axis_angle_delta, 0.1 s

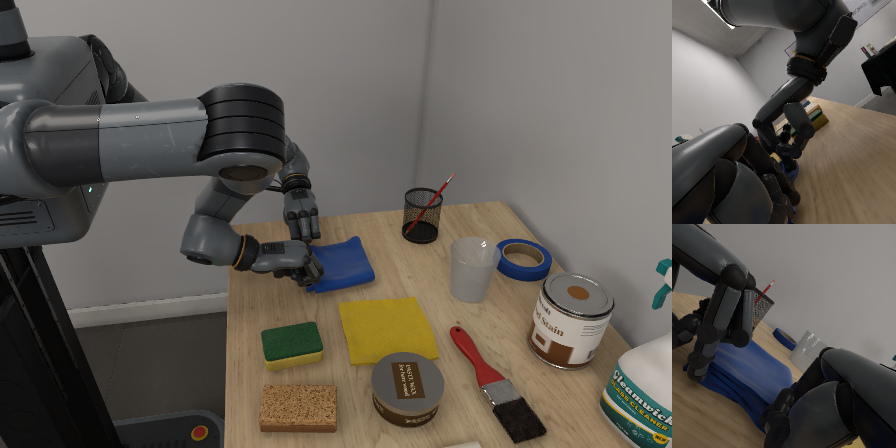R 461 -57 18, 42 1 -91, 91 0 42, 0, tips 35 50 87, 23 43 122, 6 44 75, -13 41 66. L 455 41 21, 4 -53 -85, -7 84 -53, 0, tips 23 -43 81, 23 -46 123, 6 -44 75, -13 -40 67. Camera 392 -789 642, 14 82 -55, 99 -16 0

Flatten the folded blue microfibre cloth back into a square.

right position: 0.0 -0.1 -0.2; rotation: -0.62 0.73 -0.30 0.2; thumb: -0.9 -0.4 -0.5; index: 0.2 2.0 0.5; middle: 0.0 0.0 0.1; ring: 0.0 0.0 0.0
left position: -0.6 0.2 0.8; rotation: -0.36 0.85 -0.38 0.1; thumb: 0.0 -0.1 0.0; index: 0.0 0.0 0.0; middle: 0.0 0.0 0.0; ring: 0.0 0.0 0.0
